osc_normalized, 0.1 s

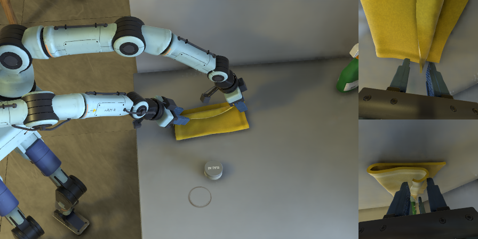R 296 466 644, 28 64 -72, -92 40 0, 34. L 416 635 642, 25 32 -91, -78 62 0, 34. Camera 934 -295 2090, -36 43 -83, 77 64 -1

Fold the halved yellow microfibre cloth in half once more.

[-0.018, 0.018, 0.014, -0.013, 0.005, 0.000, 0.21, -0.025, 0.018, 0.014, 0.000, 0.000, 0.000, 0.20]
